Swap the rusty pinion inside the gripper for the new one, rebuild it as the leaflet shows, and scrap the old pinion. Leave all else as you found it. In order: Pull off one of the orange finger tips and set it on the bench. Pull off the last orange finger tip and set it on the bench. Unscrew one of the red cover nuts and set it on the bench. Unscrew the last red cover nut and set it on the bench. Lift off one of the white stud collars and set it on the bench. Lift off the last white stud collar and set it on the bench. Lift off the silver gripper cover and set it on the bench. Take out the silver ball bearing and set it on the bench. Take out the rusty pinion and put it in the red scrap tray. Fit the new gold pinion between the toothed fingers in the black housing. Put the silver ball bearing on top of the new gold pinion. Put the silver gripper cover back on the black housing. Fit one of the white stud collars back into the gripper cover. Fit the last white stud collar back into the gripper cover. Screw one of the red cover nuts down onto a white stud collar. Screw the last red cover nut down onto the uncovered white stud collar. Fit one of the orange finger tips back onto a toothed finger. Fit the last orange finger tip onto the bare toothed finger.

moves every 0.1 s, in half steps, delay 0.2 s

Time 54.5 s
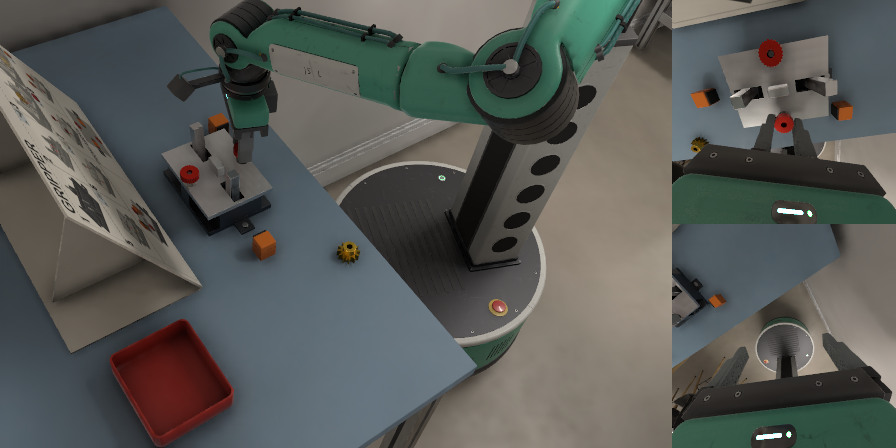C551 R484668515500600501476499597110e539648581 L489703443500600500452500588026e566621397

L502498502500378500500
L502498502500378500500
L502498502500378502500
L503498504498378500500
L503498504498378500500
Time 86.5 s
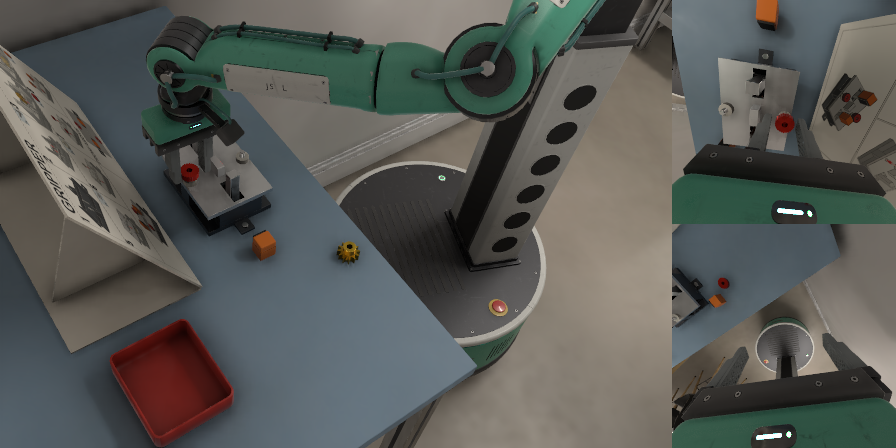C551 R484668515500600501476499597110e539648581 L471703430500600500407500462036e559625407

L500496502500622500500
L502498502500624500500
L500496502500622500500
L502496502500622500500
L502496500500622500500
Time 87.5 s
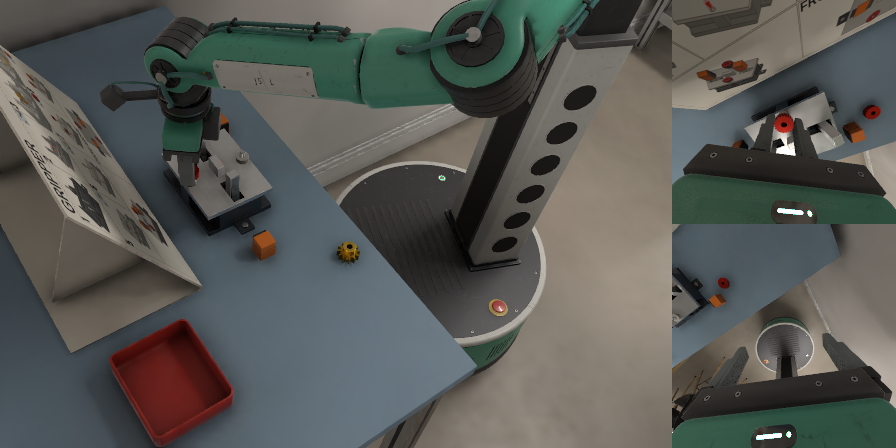C551 R484668515500600501476499597110e539648581 L470703430500600500512500599027e553615400

hold
hold
L502496502500452500500e496502503
L502496502500406500500
L504496501500384500500
L504496501500384502500
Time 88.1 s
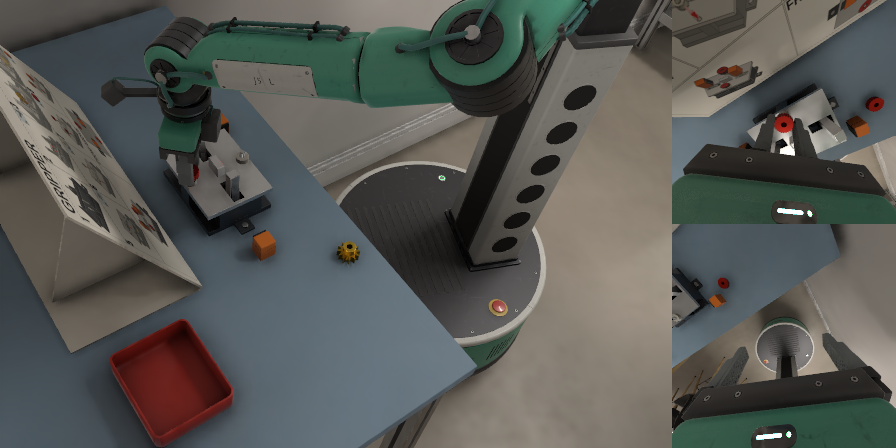C551 R484668515500600501476499597110e539649581 L470703430500600500491500600026e553615400

L502496502500382502500
L502496502500382500500
L502496502500382500500
L502496502500382500500
L502496502500384500500
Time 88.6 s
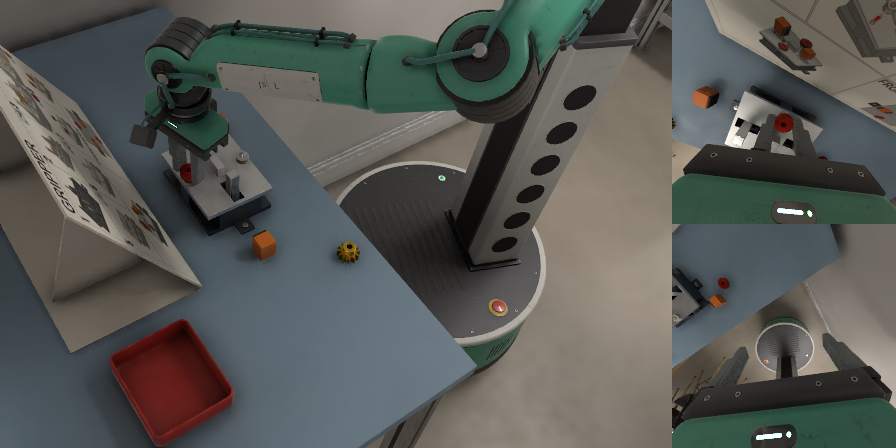C551 R484668515500600501476499597110e539649581 L470703430500600500409500542026e557621403

L502498502498384500500
L502498502498384500500
L502498502500384502500
L502498502500382502500
L502498502500382500500
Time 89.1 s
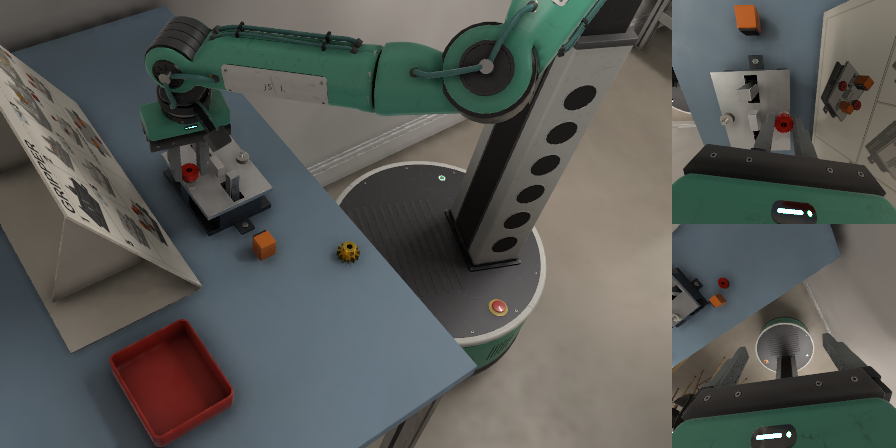C551 R484668515500600501476499597110e539649581 L471703430500600500419500442026e560628409

L502498502498384500500
L502498502498384500500e504518528
L502498502500384500500
L502498502498384500500
L502498502498384500500
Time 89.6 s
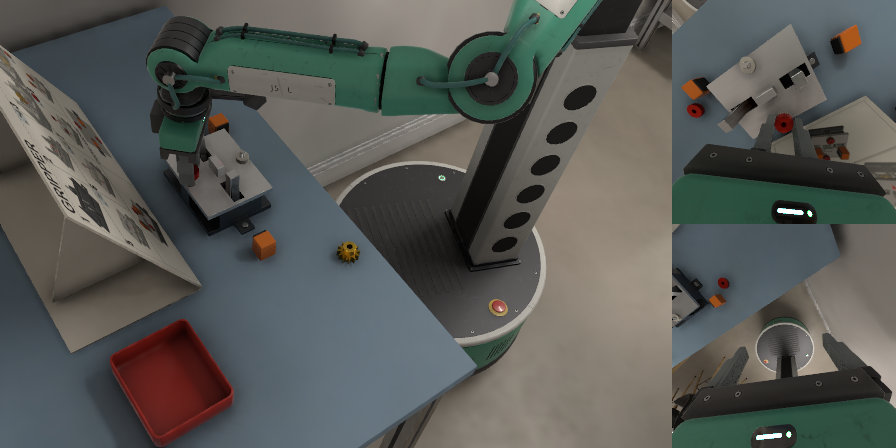C551 R484668515500600501476499597110e539648581 L470702430500600500511500401026e562634416

L503498504498382500500
L503498504500384500500
L503498504500384500500
L505498503500382500500
L503498504498384500500e497514544
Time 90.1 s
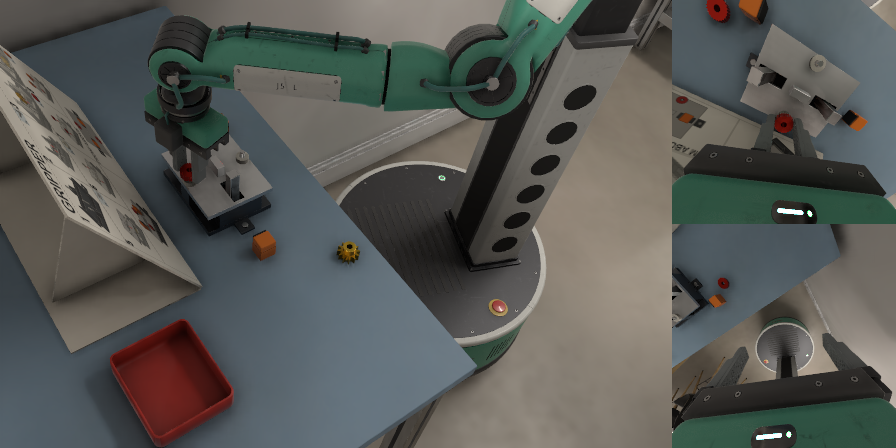C551 R484668515500600501476499597110e539648581 L470702430500600500592500460026e564640427

L503498504498382500500
L505498503500392500500
L505496503500430500500
L505492503
hold
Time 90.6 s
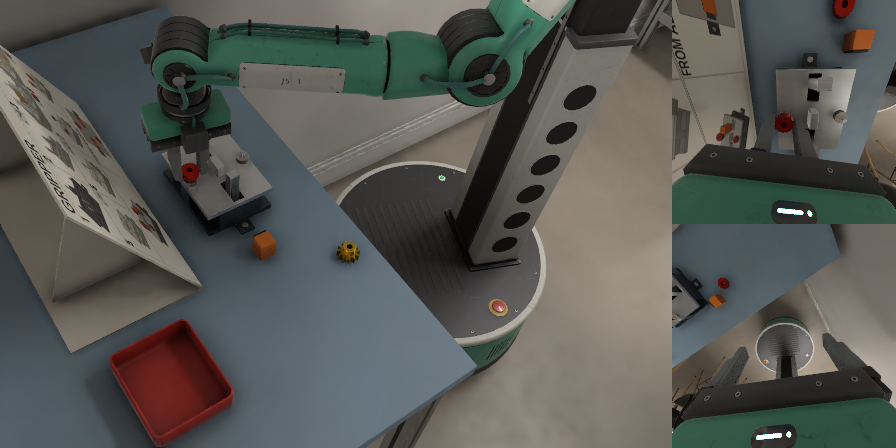C551 R484668515500600501476499597110e539649581 L470702430500600501583500556026e564643438

hold
hold
L505476503
L506454501500508500500
L516438488500538500500
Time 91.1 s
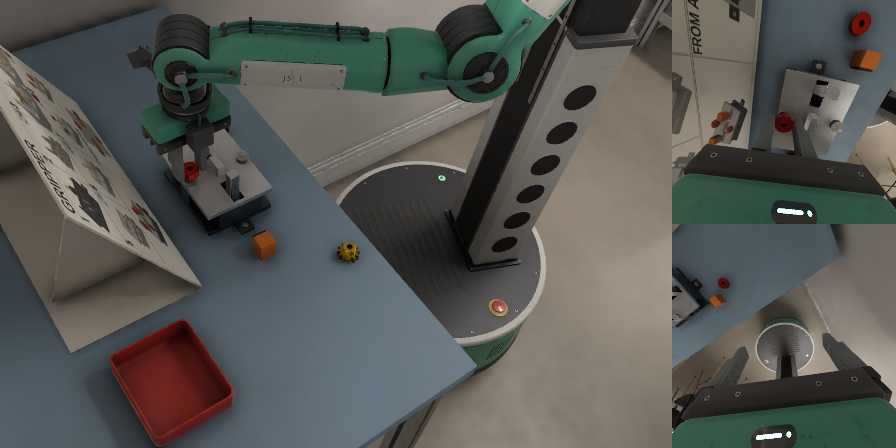C551 R484668515500600501476499597110e539649581 L470701430500600500580500560026e564643438

L525438474500570500500e516488439
L531458465500592500500e523484424
L533484462502600498500e527482423
L533498464502600498500e526480427
L533496464502600500500
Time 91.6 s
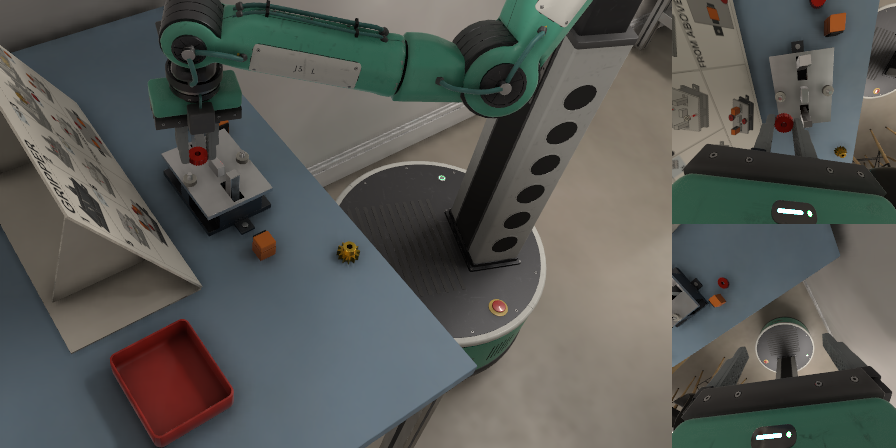C551 R484668515500600500476499597110e539648581 L476689424499600499599501513026e570641424

L535496464500602500500
L535498464500602500500
L535500464500600500500
L533506464502598500500
L533520464502600498500
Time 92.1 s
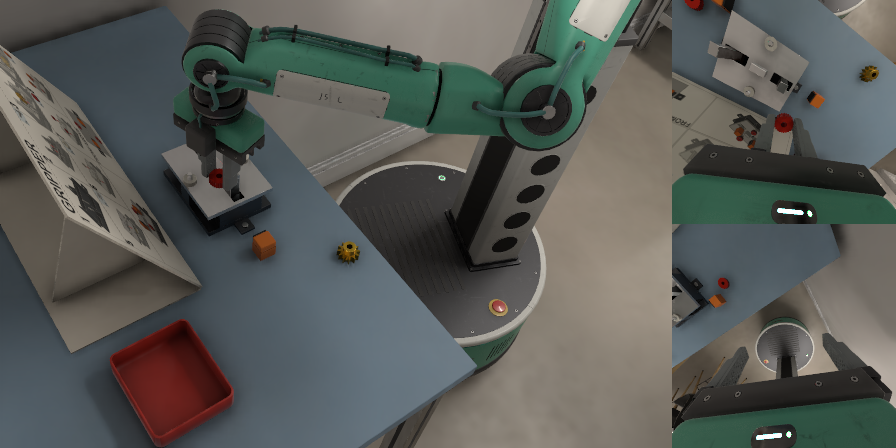C551 R484668515500600501476499597110e539648581 L484689415500600500571500429026e578635406

L535532464500602498500
L536538466500600500500
L535540464500600500500
L533540464500598500500
L533540464500598500500
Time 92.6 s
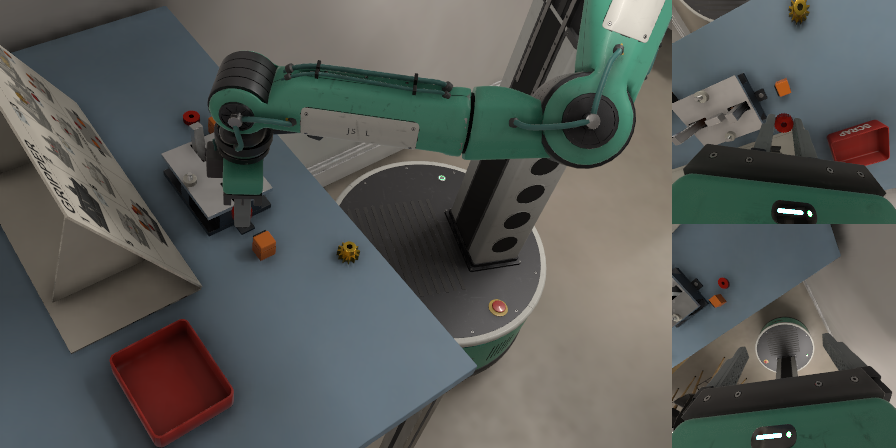C551 R484668514500600501476499597110e539648581 L493697405500600500488500401026e585628394

L530542469500592500500
L526544476500580500500
L518542486500550500500
L509534494500520500500
L504518501
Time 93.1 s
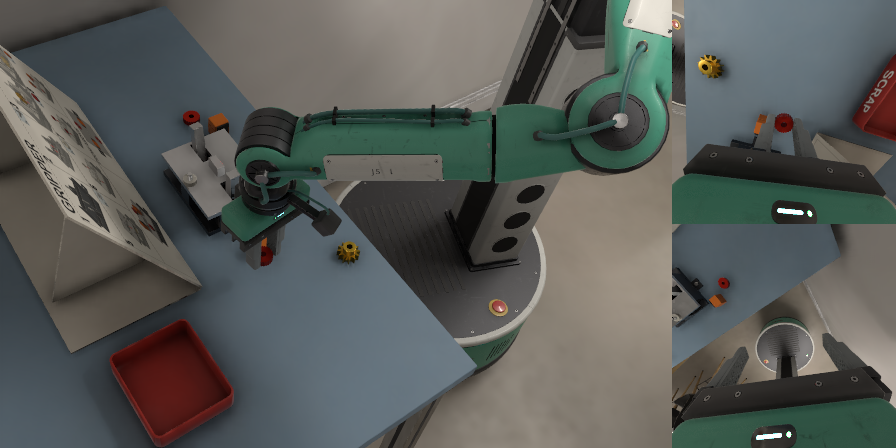C551 R484668514500600501476499597110e539648581 L500709396500600500421500439026e588624389

hold
hold
hold
hold
hold
hold
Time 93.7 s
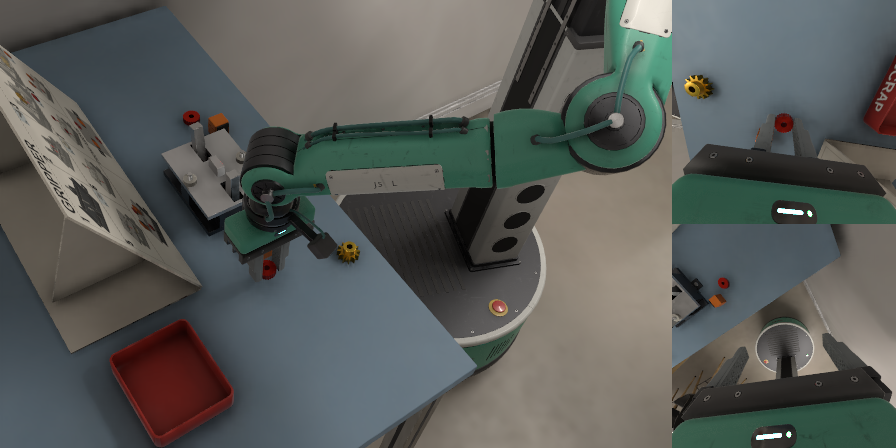C551 R484668514500600501476499597110e539648581 L501713396500600500418500442026e588624389

L499496504
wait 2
L502498502
hold
L502504502
L502512502
L502518502
L502516502
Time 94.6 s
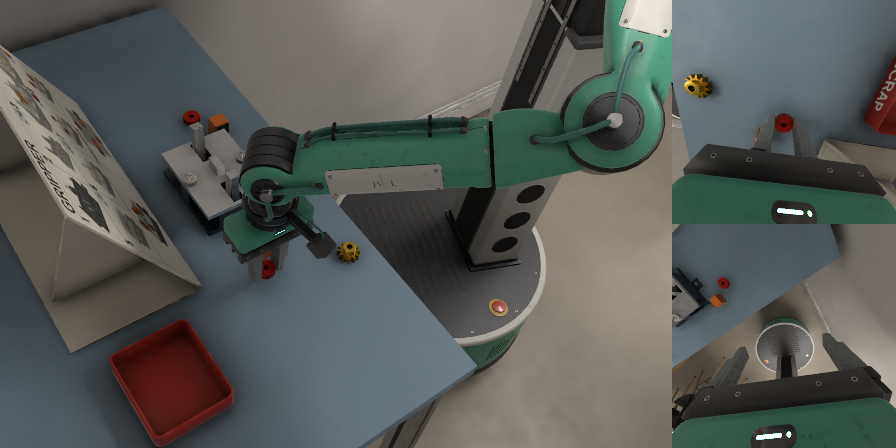C551 R484668514500600501476499597110e539648581 L500713396500600500418500442026e587625390

L502510502
L502504502
L500500502500500500514
hold
L501496504
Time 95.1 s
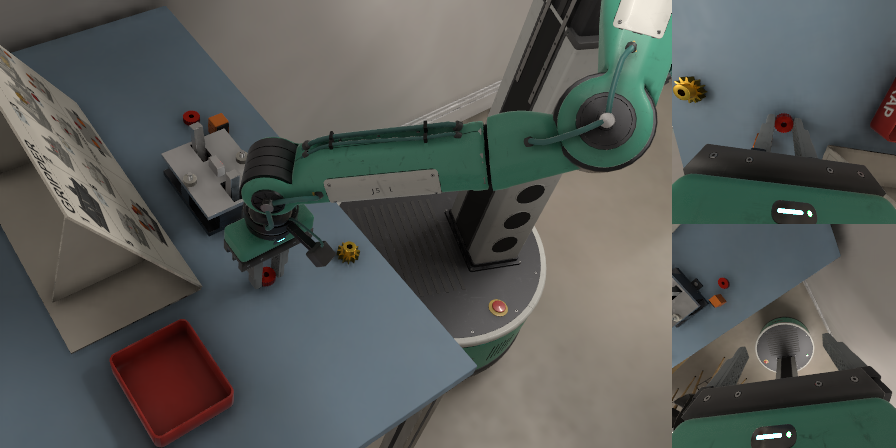C551 R484668514500600501476499597110e539648581 L501717396500600500418500442030e587626391

hold
hold
hold
L500478502
L497454507498500500493
L487430517
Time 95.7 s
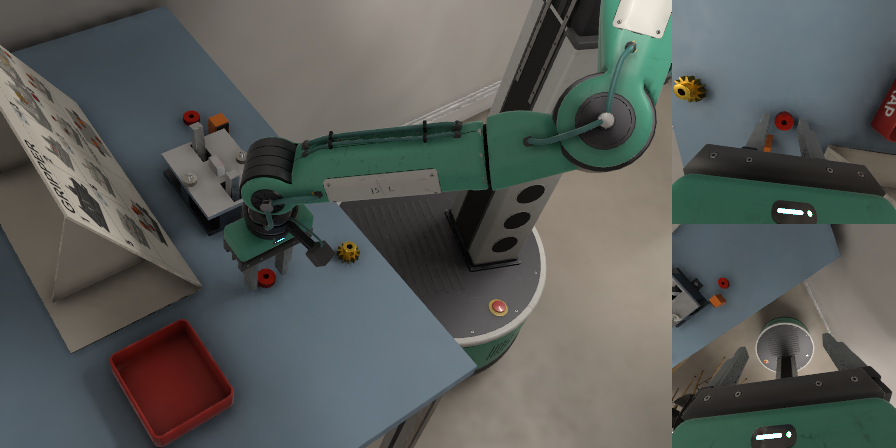C551 R484668514500600501476499597110e539648581 L501716396500600500418501442040e587626391

L476420532500500500500
L459416549
L446422562
L436434573
L432448576
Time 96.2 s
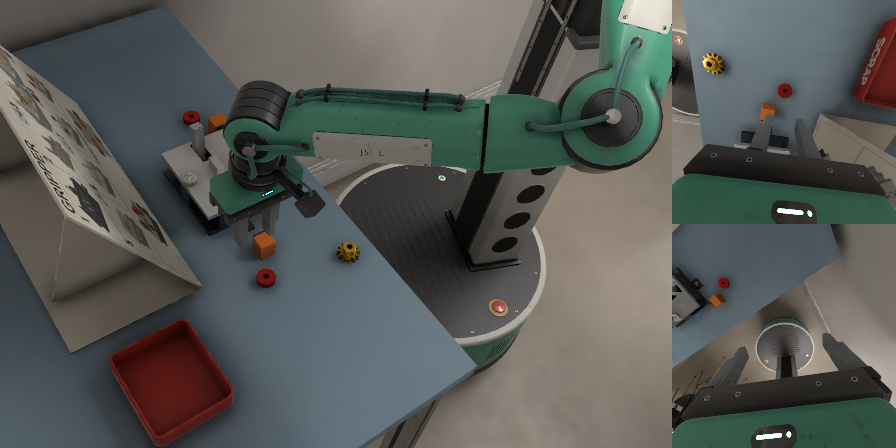C551 R484668514500600501476499597110e539648581 L492697405500600500418500442033e582622389

L429466582
L429486582
L436520575
L448548562
L471564539
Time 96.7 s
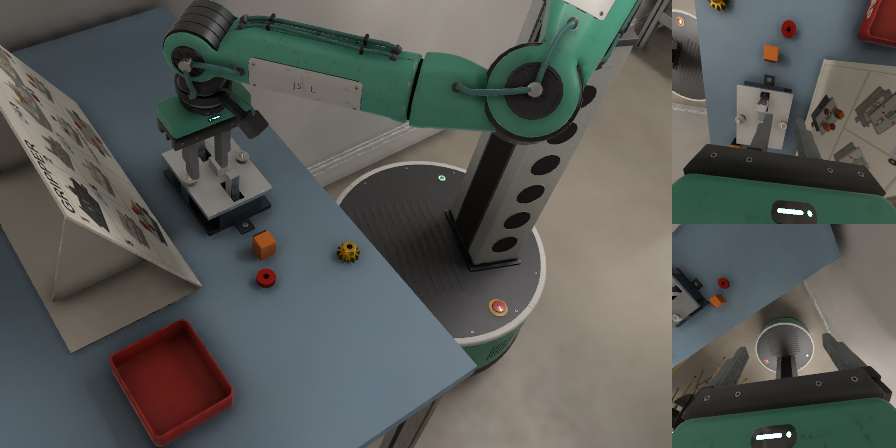C551 R484668514500600501476499597110e539648581 L474691425500600500418500442033e564625402

L489564517
L500550502
L504532499
L502514500
hold
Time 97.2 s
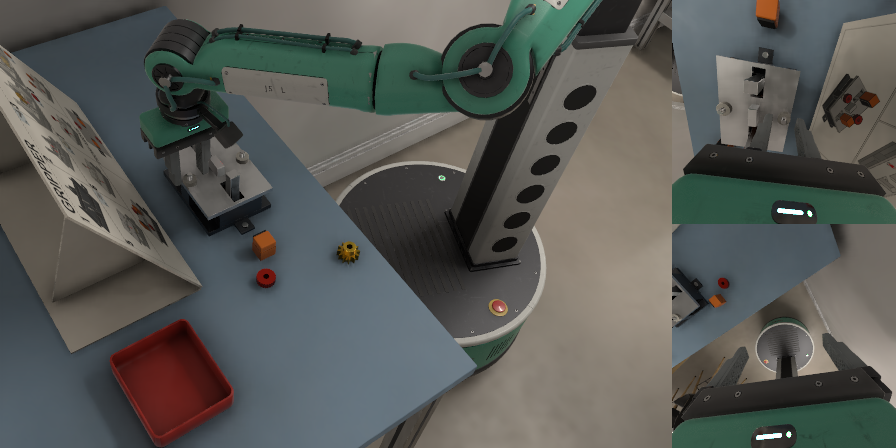C551 R484668515500600501476499597110e539648581 L470705430501600500418500442033e559628410

hold
L502496502500500502467
hold
L502498502500500500500
L502498502
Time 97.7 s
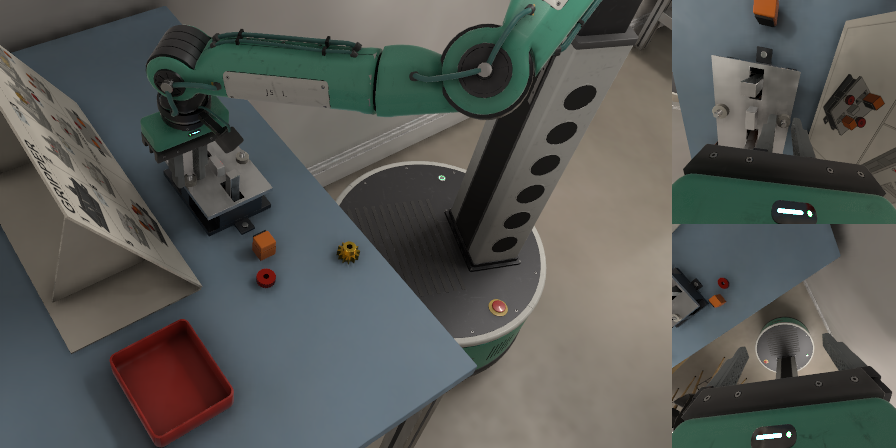C551 R484668515500600501476499597110e539648581 L470706430500600500418500442018e559629410

hold
hold
L502480502
L502460502
L505436495e503480473
L515426485
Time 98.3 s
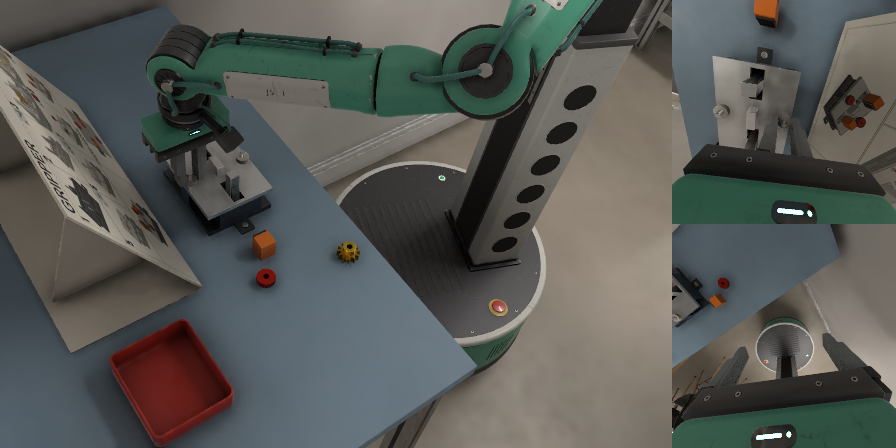C551 R484668515500600501476499597110e539648581 L470703430500600500418500442018e560628409

L534434458
L556458433
L568486416
L573512411
L572536413
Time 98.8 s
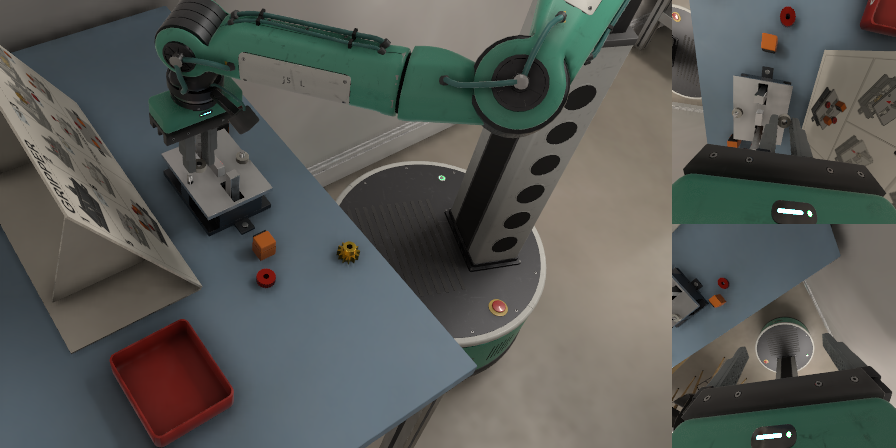C551 R484668515500600501476499597110e539648581 L478689420500600500418500442018e570623395

L567550419
L564558423
L560558424
L559554428
L551546440
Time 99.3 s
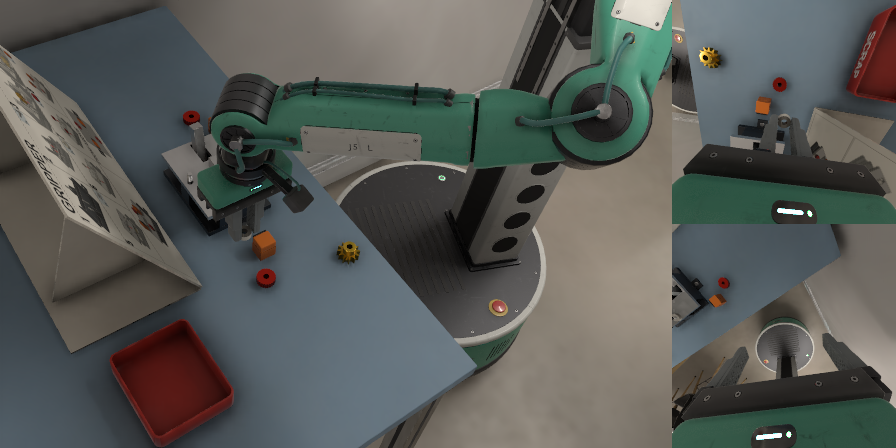C551 R484668514500600501476499597110e539648581 L495701397500600500418500442018e586621387

L535538460
L518528480
L507514494
hold
hold
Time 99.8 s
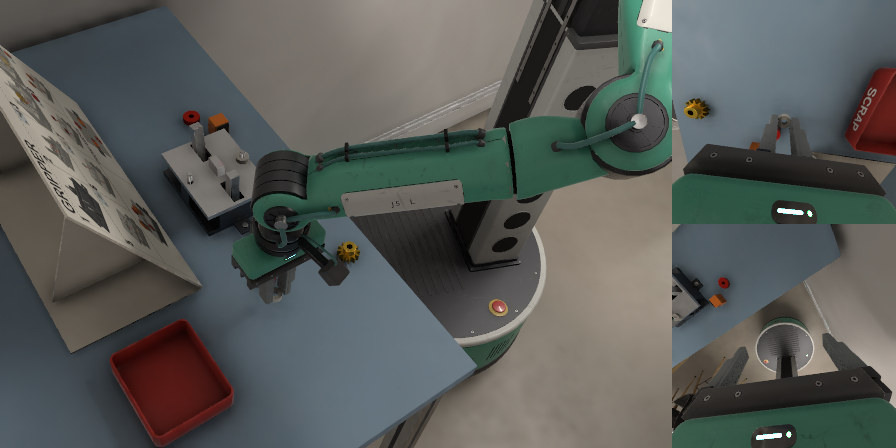C551 R484668514500600501476499597110e539648581 L504712385500600500418500442018e591622386

hold
L502508502
L502520502
L501524504
L501518504
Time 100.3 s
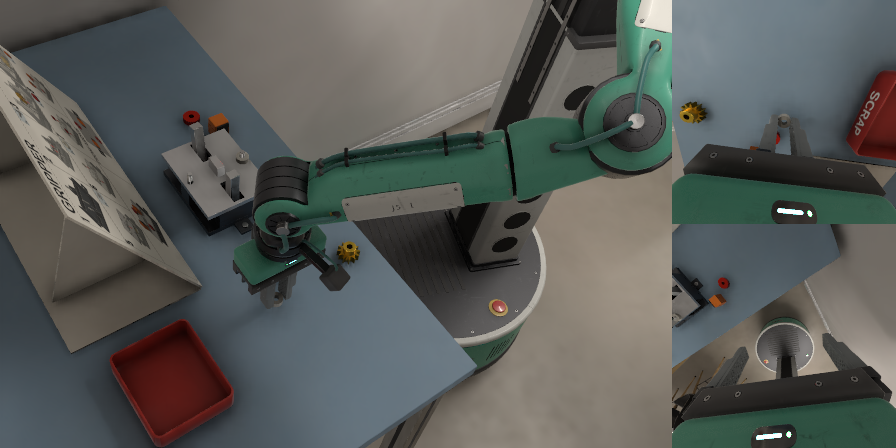C551 R484668514500600501476499597110e539648581 L504715385500600500418500442018e590622387

L501508504
L502500502500500500515
hold
hold
hold
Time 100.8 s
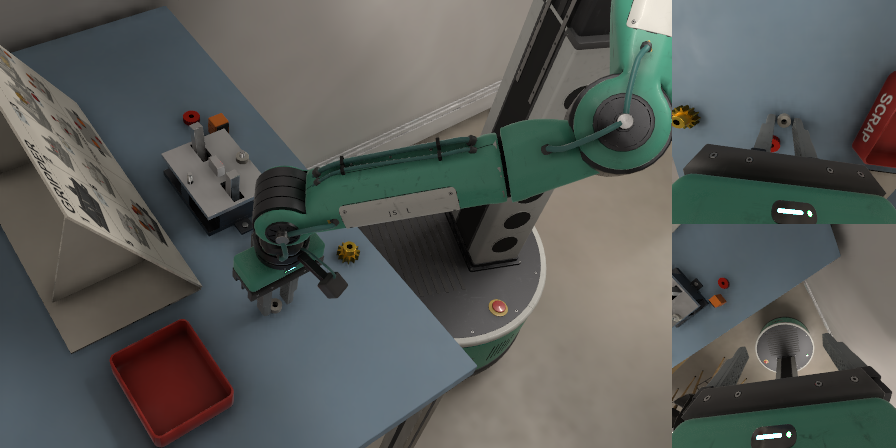C551 R484668514500600501476499597110e539648581 L504717385500600501418500442033e589623388

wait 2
L499478506
L497456513
L490438539
L483432567
L479428584
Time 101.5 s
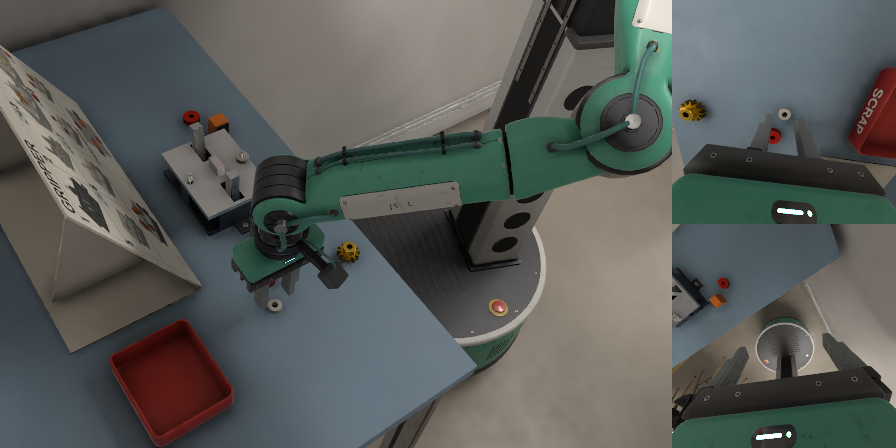C551 R484668514500600501476499597110e539648581 L503710388500600500418500442033e591622386

L476430589
L475434593
L475440595500500500500
L474454601
L473468606
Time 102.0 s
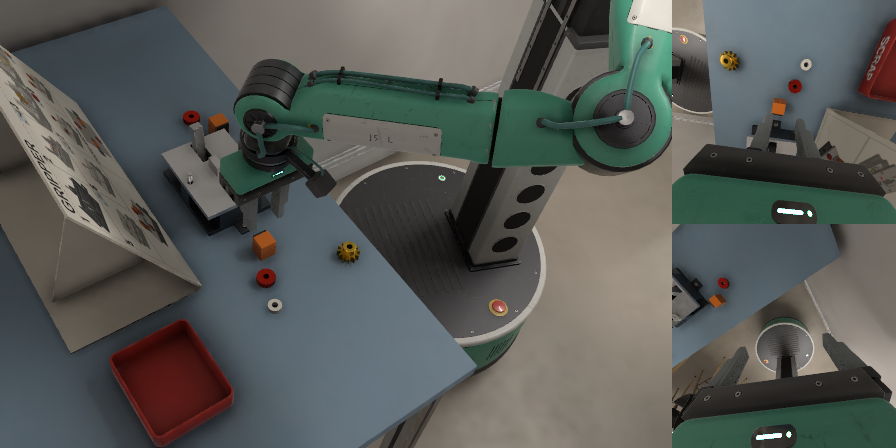C551 R484668515500600501476499597110e539648581 L497693411500600500418500442033e586622388

L470484612
L470498609
L476526593
L482552571
L492564540
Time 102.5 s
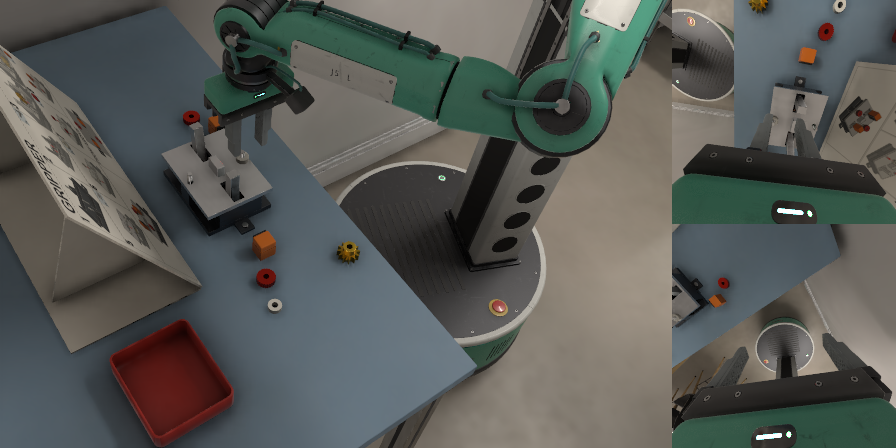C551 R484668515500600501476499597110e539648581 L490691438500600500418500442033e575629400

L499562516
L503548504
L502532502
hold
L500502502
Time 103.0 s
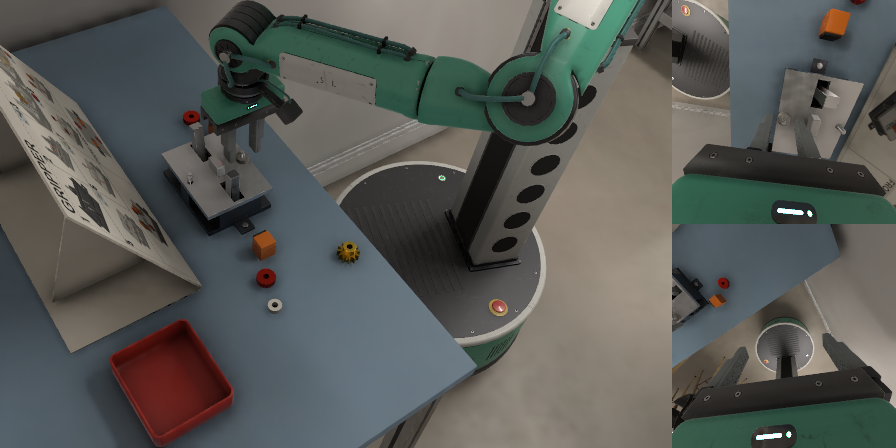C551 R484668514500600501476499597110e539648581 L489705443500600500418500442033e573633407

L500498502
L502498502498500500467
hold
L502498502500500500500
hold
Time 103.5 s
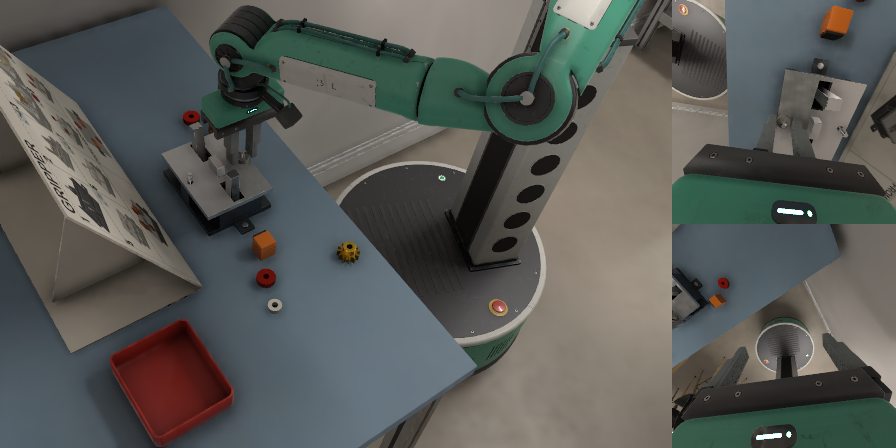C551 R484668515500600501476499597110e539648581 L489706443500600500418500442018e573634407

hold
hold
L500478502
L502458500
L505436495
L513426483
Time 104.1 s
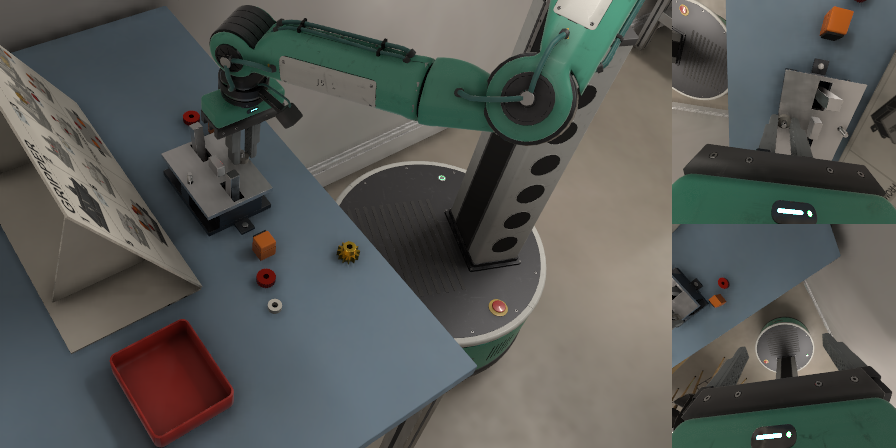C551 R484668515500600501476499597110e539648581 L489703443500600500418500442018e573633406

L530436457
L548460427
L560488408
L562510403
L560532406
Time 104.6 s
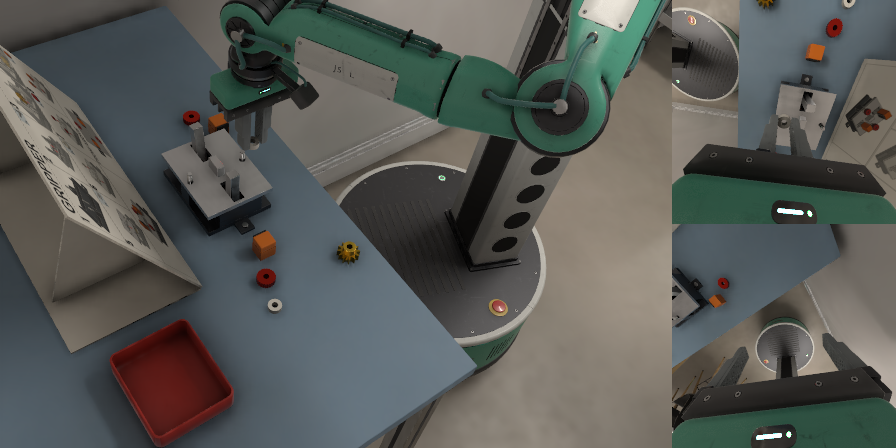C551 R484668515500600500476499597110e539648581 L495689431500600500418500442018e583626393

L557548412
L554558415
L553560420
L550558424
L542550436
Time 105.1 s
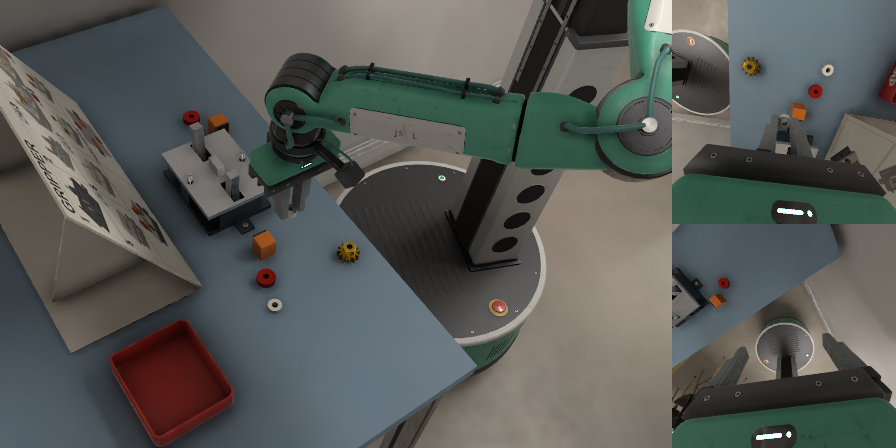C551 R484668514500600501476499597110e539648581 L510701407500600500418500442018e598621384

L530540457
L516528478
L507514494
hold
hold
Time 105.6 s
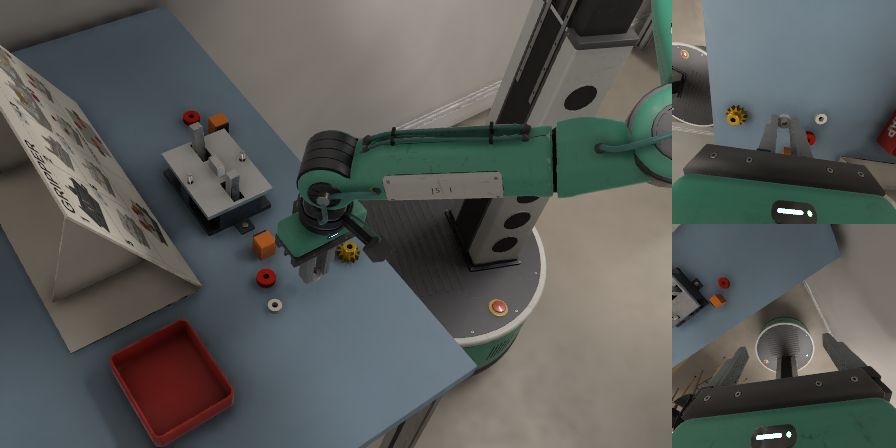C551 R484668514500600501476499597110e539648581 L517712394500600500419500442018e603620383

hold
L502510502
L502520502
L500524502
L500518502
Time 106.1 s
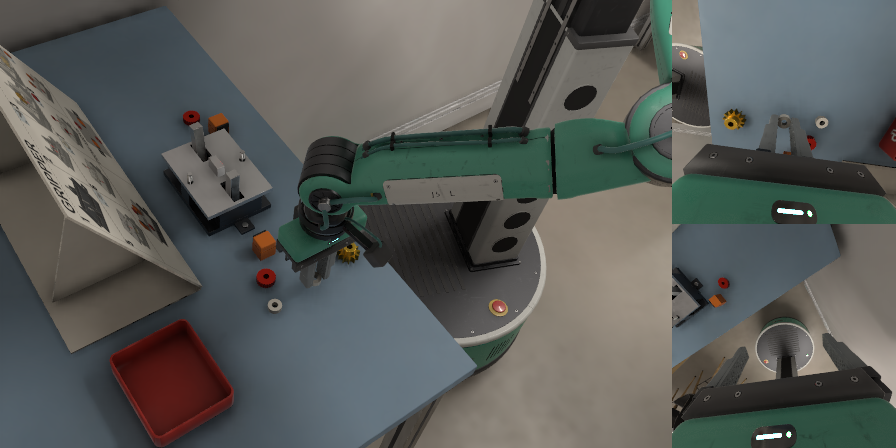C551 R484668514500600501476499597110e539648581 L518715395500600500418500442018e602621384

hold
L503500504500500500515
L502498502
hold
hold
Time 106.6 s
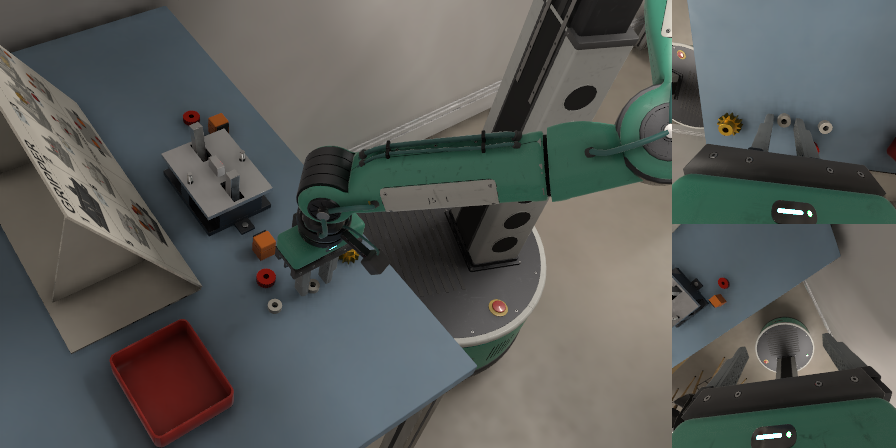C551 R484668514500600501476499597110e539648581 L518717395500600500418500442033e601622385

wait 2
L497478507500500500497
L492456512
L476438530
L457430550
L442426563e454500504
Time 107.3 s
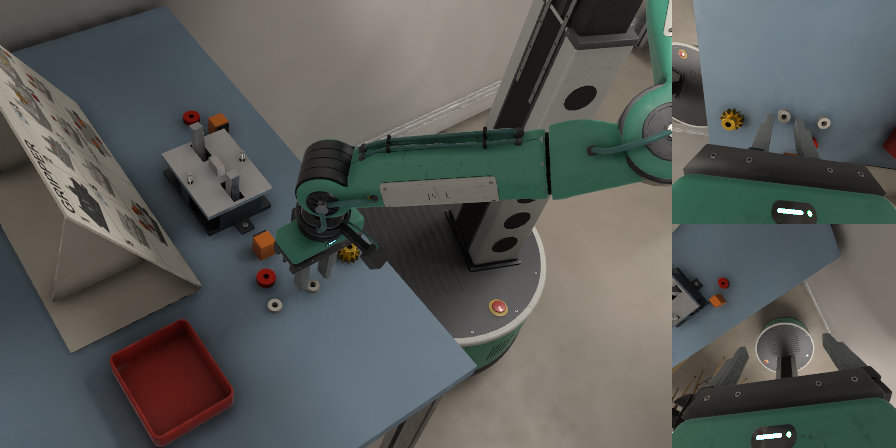C551 R484668514500600501476499597110e539648581 L516712396500600500419500442030e601621384

L440428566
L437432570
L437438572
L434454577
L429470580
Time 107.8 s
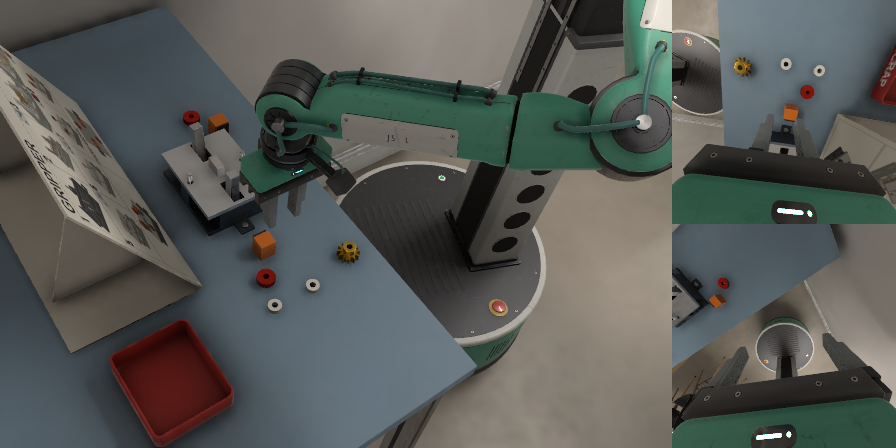C551 R484668514500600501476499597110e539648581 L501694412500600500418500442030e588622387

L426486585
L427498581
L444526565
L466550542
L486562519
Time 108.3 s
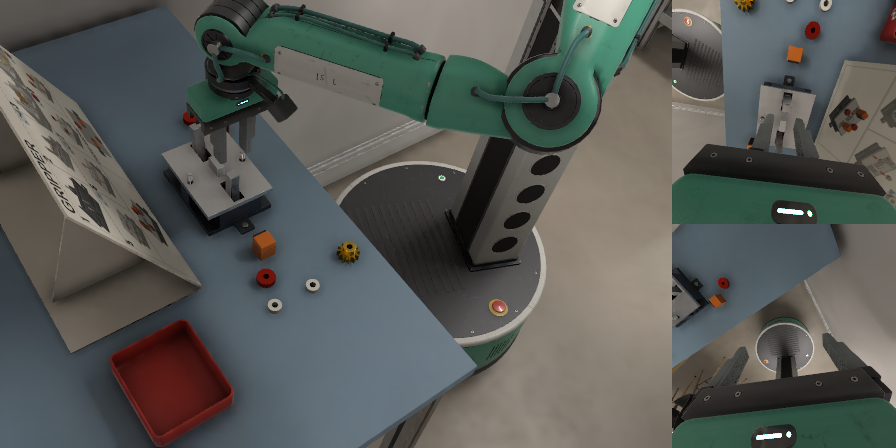C551 R484668515500600501476499597110e539648581 L483690433501600500418501442030e568627401

L497560507
L502548500
L502530502
L502514502
hold
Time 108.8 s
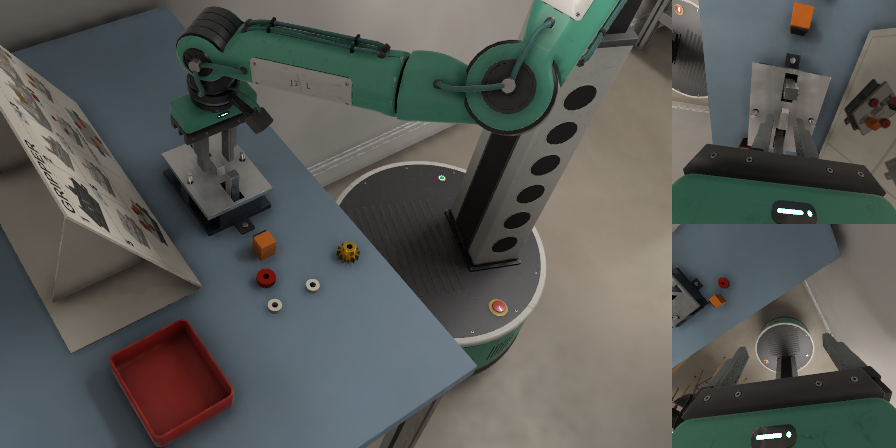C551 R484668514500600501476499597110e539648581 L479704436501600500418501442030e566631408

hold
L502496502498500500470
hold
L502498502
hold
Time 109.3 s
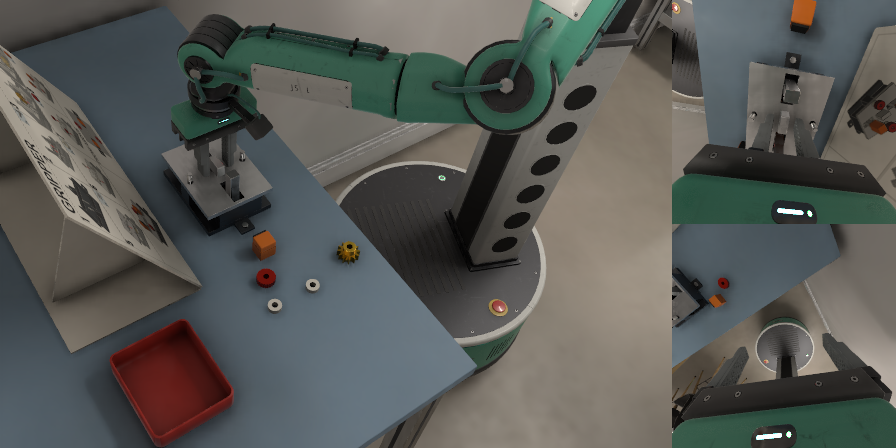C551 R484668515500600501476499597110e539648581 L479706437500600500418500442018e566631408

hold
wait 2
L502480500
L502462500
L500446502
L500440502
